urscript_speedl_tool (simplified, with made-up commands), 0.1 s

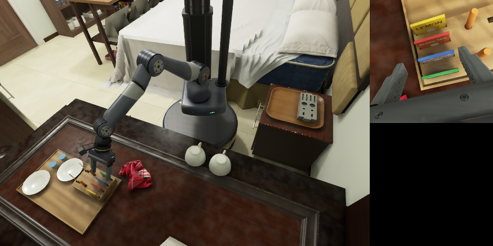R -439 774 395, -25 82 -52, -90 0 43, 76. Base. Camera 996, -6 75 65, 100 8 0

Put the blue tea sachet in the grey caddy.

speedl(in_tool([-0.012, 0.015, 0.073, -0.02, 0.00, 0.03]), a=5)
rq_move(79)
set_base([0.000, 0.000, 0.00])
